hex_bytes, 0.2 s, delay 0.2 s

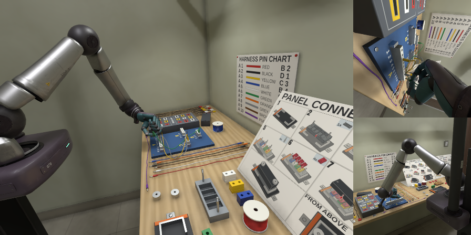R -145 335 680, 15 56 -82, 98 0 18, 0, tips 18 37 106, 19 53 108, 6 45 63, -10 43 56, -22 42 51. Base. Camera 405, -4 35 94, 99 12 0

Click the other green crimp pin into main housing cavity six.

88A8797E4800800800FFF800800800800800800800800800800800800800800800800800800
